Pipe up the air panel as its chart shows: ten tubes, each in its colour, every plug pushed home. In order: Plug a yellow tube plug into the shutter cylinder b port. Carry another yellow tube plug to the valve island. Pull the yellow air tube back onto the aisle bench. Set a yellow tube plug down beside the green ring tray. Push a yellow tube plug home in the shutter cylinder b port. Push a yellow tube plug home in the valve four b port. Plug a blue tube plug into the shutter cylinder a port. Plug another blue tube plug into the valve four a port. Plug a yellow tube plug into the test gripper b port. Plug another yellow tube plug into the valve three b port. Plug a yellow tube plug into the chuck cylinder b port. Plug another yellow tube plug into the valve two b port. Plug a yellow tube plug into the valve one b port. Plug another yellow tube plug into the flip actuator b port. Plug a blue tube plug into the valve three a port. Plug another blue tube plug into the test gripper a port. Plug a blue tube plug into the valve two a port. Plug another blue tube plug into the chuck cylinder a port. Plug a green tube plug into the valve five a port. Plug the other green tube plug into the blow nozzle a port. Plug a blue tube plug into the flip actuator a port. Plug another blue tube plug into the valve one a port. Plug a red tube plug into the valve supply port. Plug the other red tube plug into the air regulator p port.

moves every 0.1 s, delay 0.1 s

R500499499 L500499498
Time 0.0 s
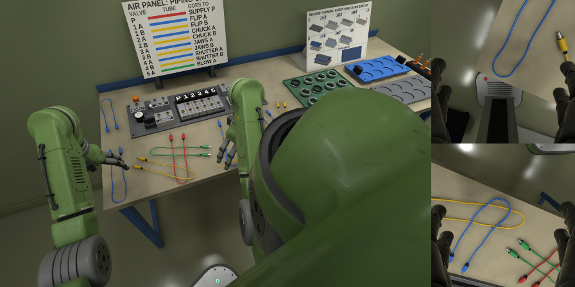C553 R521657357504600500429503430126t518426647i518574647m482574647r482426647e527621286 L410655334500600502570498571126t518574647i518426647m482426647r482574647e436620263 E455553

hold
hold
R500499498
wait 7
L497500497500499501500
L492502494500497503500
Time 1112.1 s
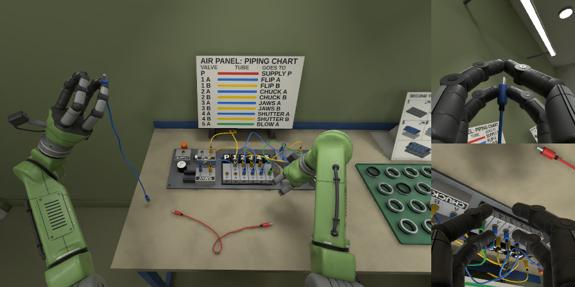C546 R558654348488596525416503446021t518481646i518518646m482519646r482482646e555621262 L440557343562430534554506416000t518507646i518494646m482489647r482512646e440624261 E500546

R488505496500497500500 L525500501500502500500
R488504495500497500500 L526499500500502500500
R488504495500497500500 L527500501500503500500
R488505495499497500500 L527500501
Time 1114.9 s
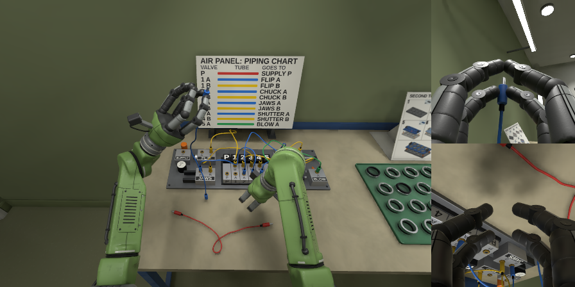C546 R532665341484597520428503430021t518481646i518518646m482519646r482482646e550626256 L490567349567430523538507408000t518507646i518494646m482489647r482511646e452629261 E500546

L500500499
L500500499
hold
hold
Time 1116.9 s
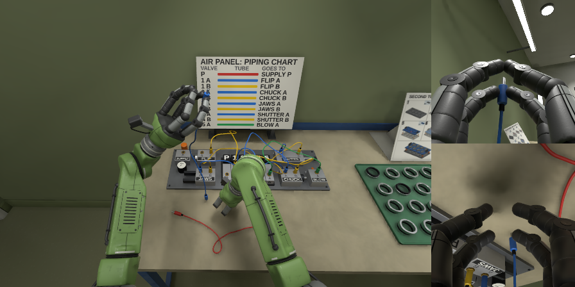C546 R510677343484597517434503425021t518481646i518518646m482519646r482482646e545629260 L490568349567430523538507408000t518507646i518494646m482489647r482511646e452629261 E500546

R486506500501499500500
R491504499
R495502499500499501500
hold
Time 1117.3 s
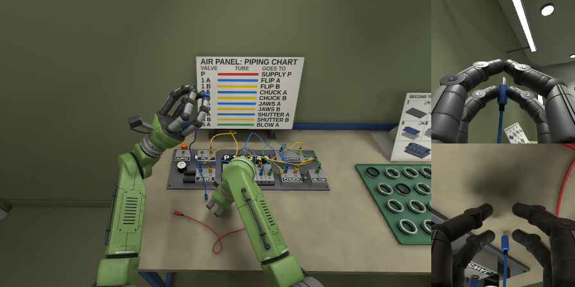C546 R505680343484597517435503424021t518481646i518518646m482519646r482482646e544630262 L490568349567430523538507408000t518507646i518494646m482489647r482511646e452629261 E500546

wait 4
R501500499
hold
hold
R501499499
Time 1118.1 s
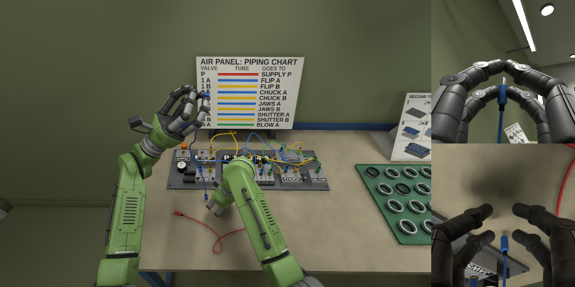C546 R505680344484597517435502424021t518481646i518518646m482519646r482482646e544630262 L490568349567430523538507408000t518507646i518494646m482489647r482511646e452629261 E500546

hold
R500499499
R498500500500500499500
R496501502
R494502504500500498500
R492503505500500498500
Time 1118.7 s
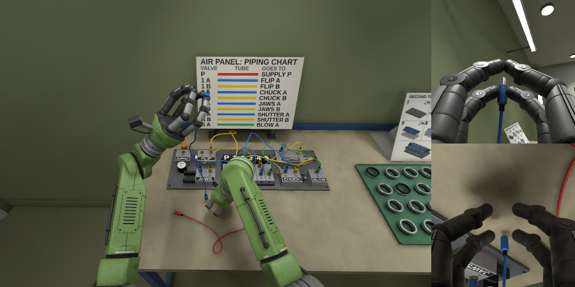C546 R504680344484597517435503424021t518481646i518518646m482519646r482482646e543630263 L490568349567430523538507408000t518507646i518494646m482489647r482511646e452629261 E500546

R491502506500500498500
R492502505
R493502505501500499500
R493501505
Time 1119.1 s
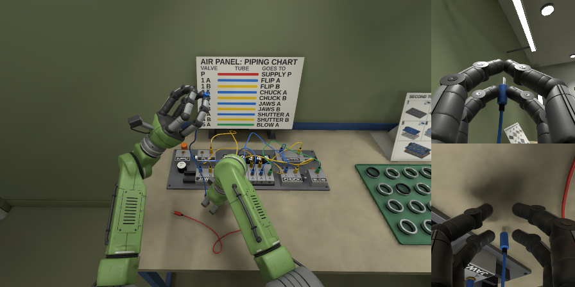C546 R501682347487598516435504424021t518481646i518518646m482519646r482482646e541629266 L490568349567430523538506408000t518507646i518494646m482489647r482511646e452629260 E500546

R492501505
R492500505500500500500
R494500504
R496500503
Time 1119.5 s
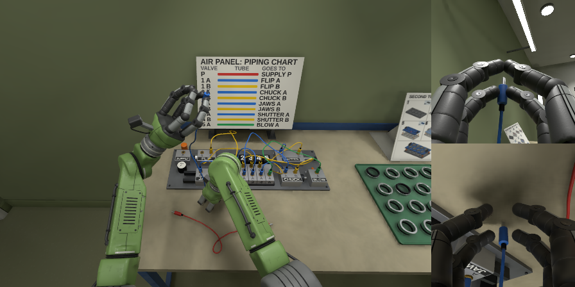C546 R498683349488598517435505424021t518481646i518518646m482519646r482482646e539629270 L490568349567430523538507408000t518507646i518494646m482489647r482511646e452629261 E500546

hold
hold
hold
R500499500
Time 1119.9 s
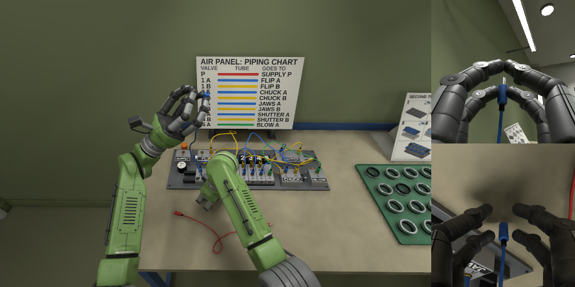C546 R497683350488598517435505424021t518481646i518518646m482519646r482482646e538629270 L490568349567430523538507408000t518507646i518494646m482489647r482511646e452629260 E500546

R499500500t500502500i500498500m500498500r500502500
R499500500t500505500i500495500m500496500r500504500
Rm500496500
Rt500505500i500495500m500496500r500504500
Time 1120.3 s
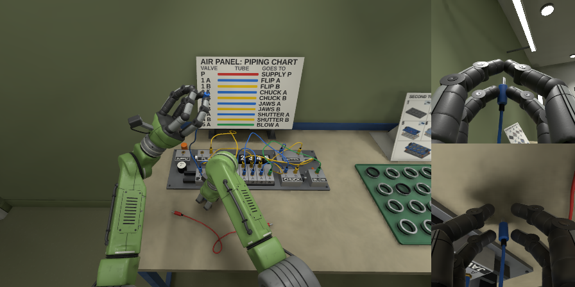C546 R496683351488598517435505424015t518485646i518516647m482516646r482484646e538629271 L490568349567430523538507408000t518507646i518494646m482489647r482511646e452629260 E500546

Rt500505500i500495500m500495500r500504500
Rt500504500i500495500r500504500
Rt500505500i500495500m500495500r500504500
Rt500504500i500495500m500501500r500499500
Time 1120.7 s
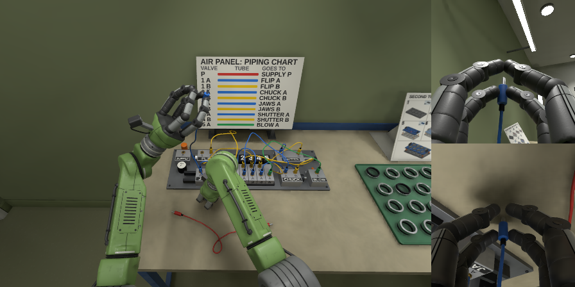C546 R496683351488598517435505424004t518490646i518510647m482513647r482487647e538629271 L490568349567430523538507408000t518507646i518494646m482489647r482511646e452629261 E500546

Rt500505500i500495500m500501500r500499500
Rt500501499i500497498m500495498r500505498
Rt500503498i500494497m500491497r500509497
Rm500491497
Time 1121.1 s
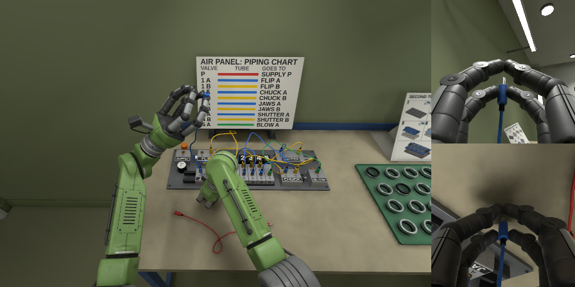C546 R496683351488598517435505424000t518493646i518507646m482512647r482487647e538629271 L490568349567430523538507408000t518507646i518494646m482489647r482511646e452629260 E500546

Rt500504498m500491497r500509497
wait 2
R502496499t500503499 L499502498501499503500
R504493499500501501500 L497505498501497506500
R506490500500503501500 L495508497502495509500
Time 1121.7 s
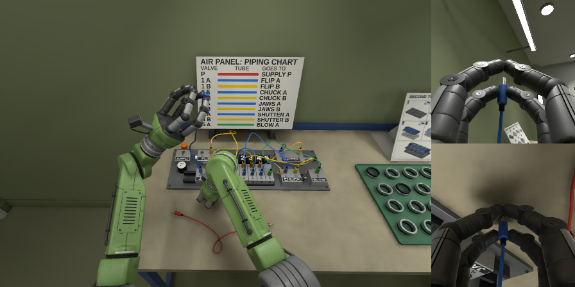C546 R496682351488598517435505424000t518494646i518506646m482511647r482488647e538629271 L490569349568431523538507408000t518507646i518494646m482489647r482511646e452629260 E500546

R507489499501503501500 L494511496503494511500
R508486500501504501500 L493512496504494513500
R509485500500505501500 L493513497504494514500
R510485501500505501500 L493513497505494514500
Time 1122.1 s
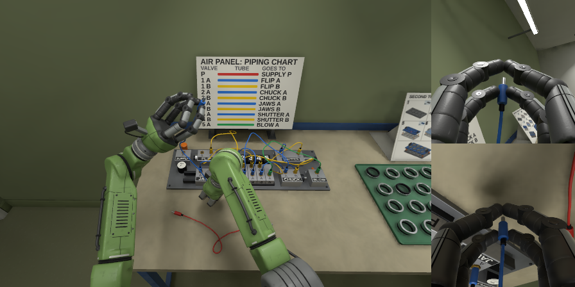C546 R499678351487597518432505427000t518494646i518506646m482511647r482488647e539628270 L488573348576440526544517412000t518507646i518494646m482489647r482511646e450629258 E500546

R511485501500505501500 L493513497505494514500
R512486501500506501500 L494512497505494514500
R512486501500506500500 L494512496506494514500
R513487501500507500500 L494512496506494514500
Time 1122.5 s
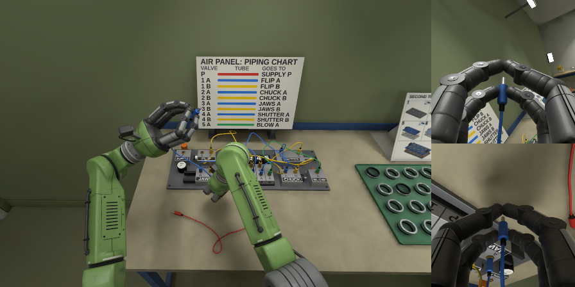C546 R503672352487597519426503433000t518494646i518506646m482511647r482488646e541626269 L485579347584455530547532417000t518507646i518494646m482489647r482511646e449629257 E500546

R513487502500507500500 L495511497506495513500
R514489502500508500500 L495511498507495513500
R514489502500509500500 L496512498507496514500
R515490502500510500500 L496512497508496514500
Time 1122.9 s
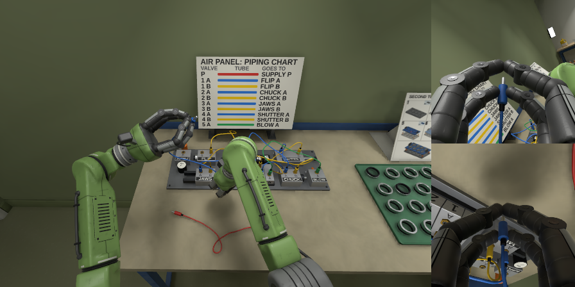C546 R509667353489597521420503441000t518494646i518506646m482511647r482488646e542624269 L484585346589468533545548425000t518507646i518494646m482489647r482511646e448629257 E500546

R514489503500510500500 L497510497508496513500
R514490503500509500500 L497510497508496512500e500497498
R513490503500510500500 L497511498509496513500
R512492503500510500500 L497511498509496513500
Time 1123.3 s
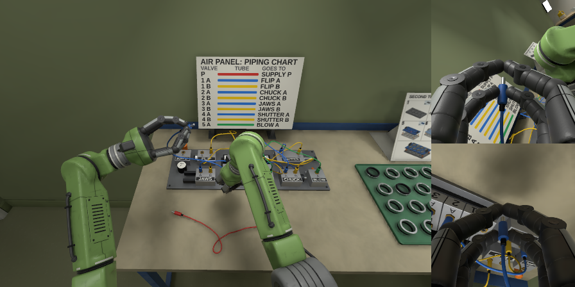C546 R514663354491597522412503452000t518494646i518506646m482511647r482488646e543622269 L482592346591482536539564434000t518507646i518494646m482489647r482511646e448629256 E500546

R511493502500510500500 L497511497509496512500
R510492503500510500500 L497510497509496512500
R510493503500510500500 L498510497509496512500
R509494503500510500500 L498510498510497513500
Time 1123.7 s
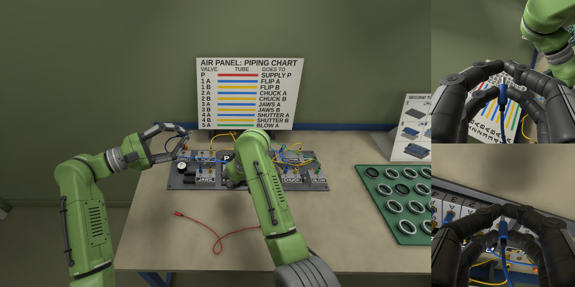C546 R519661356495597523406503466000t518494646i518506646m482511647r482488646e544621270 L481598345591493540530579446000t518507646i518494646m482489647r482511646e448630254 E500546

R508494503500510500500 L498510498510497513500
R507493503500510500500 L498509497510497512500
R505494503500510500500 L498510497509497512500
R504495503500510500500 L498510497509497512500
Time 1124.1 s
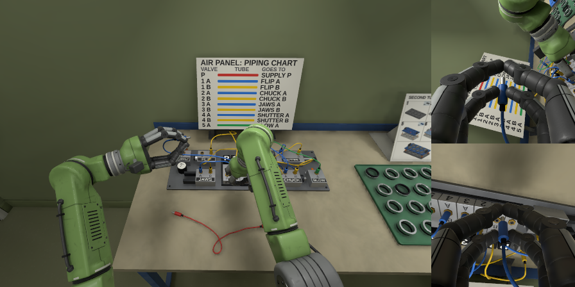C546 R522658358498597523402503480000t518494646i518506646m482511647r482488646e544619271 L480603345590503544517590459000t518507646i518494646m482489647r482511646e448630253 E500546

R502495504500510500500 L499509497509497513500
R501496504500510500500 L499509498509498513500
R501496503501510500500 L499509498509498513500
R501496504501510500500 L498509498509498513500
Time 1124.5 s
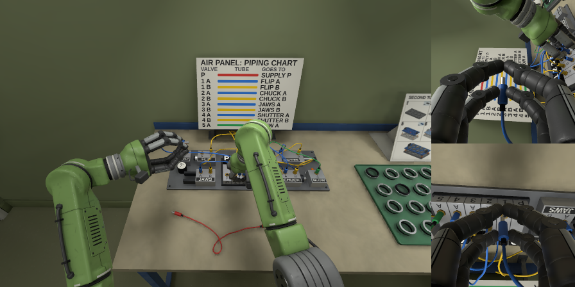C546 R523657360501597523400502495000t518494646i518506646m482511647r482488646e543617273 L479609345586513548501596472000t518507646i518494646m482489647r482511646e449632251 E500546

R500496504500510500500 L498510498509498513500
R500497504500510500500 L499510498508499513500
R500497504500510500500 L499509498508499513500
R499497504500510500500 L498509498508499514500
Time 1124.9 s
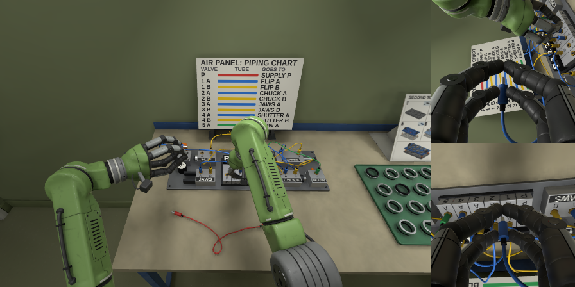C546 R524655362505597523400503509000t518494646i518506646m482511647r482488646e542616275 L478614345582522553484597484000t518507646i518494646m482489647r482511646e450633249 E500546

R499497504500510500500 L498509498508499514500
R499498504501509500500 L499509498507500514500
R499498504501508500500 L499509498506500514500
R499499503500507500500 L499509498506500515500
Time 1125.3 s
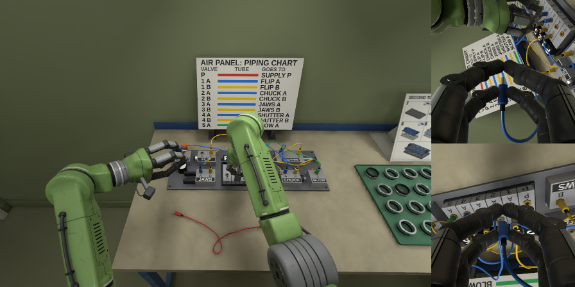C546 R523654364508597522403503523000t518494646i518506646m482511647r482488646e541614277 L476619345576532557465593495000t518507646i518494646m482489647r482511646e451634247 E500546

R500499503500507500500 L499509498506500515500
R500499502500506500500 L499509498505501515500
R500499501500504500500 L498509498504501515500
R500499500500502500500 L498509498504501515500
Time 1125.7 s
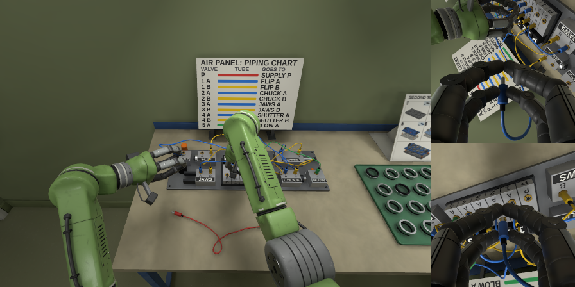C546 R523654366510597521406503533000t518494646i518506646m482511647r482488646e540613280 L475623345568542559446584503000t518507646i518494646m482489647r482511646e451634246 E500546

R500499499 L498510498504501516500
L498509499503501516500
L499508499502502516500
L498509499501502515500
